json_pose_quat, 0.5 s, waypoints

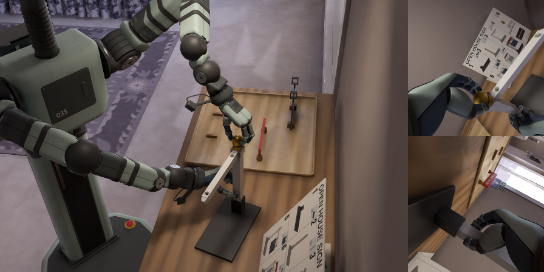R 502 278 835, 84 34 -42, -37 93 0, 19, tips 13 23 105, 20 54 105, 5 54 106, -9 36 47. L 508 276 1043, -1 0 -100, -97 -26 1, 24, tips 13 -22 104, 20 -58 105, 4 -58 105, -8 -34 51. Base. Camera 1237 -424 1918, -59 48 -65, 66 75 -5
{"right": {"position": [0.502, 0.278, 0.835], "rotation": [0.528, -0.158, 0.828, 0.103], "gripper": 0.019, "thumb": [0.013, 0.023, 0.105], "index": [0.020, 0.054, 0.105], "middle": [0.005, 0.054, 0.106], "ring": [-0.009, 0.036, 0.047]}, "left": {"position": [0.508, 0.276, 1.043], "rotation": [0.003, 0.794, -0.607, -0.001], "gripper": 0.024, "thumb": [0.013, -0.022, 0.104], "index": [0.020, -0.058, 0.105], "middle": [0.004, -0.058, 0.105], "ring": [-0.008, -0.034, 0.051]}, "base": [0.000, 0.000, 0.000]}

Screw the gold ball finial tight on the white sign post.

{"right": {"position": [0.503, 0.278, 0.835], "gripper": 0.004, "thumb": [0.014, 0.038, 0.101], "index": [0.019, 0.044, 0.103], "middle": [0.005, 0.046, 0.103]}, "left": {"position": [0.508, 0.277, 1.043], "rotation": [0.004, 0.713, -0.701, -0.001], "gripper": 0.008, "thumb": [0.016, -0.053, 0.091], "index": [0.018, -0.042, 0.100], "middle": [0.005, -0.042, 0.099], "ring": [-0.008, -0.034, 0.049]}}
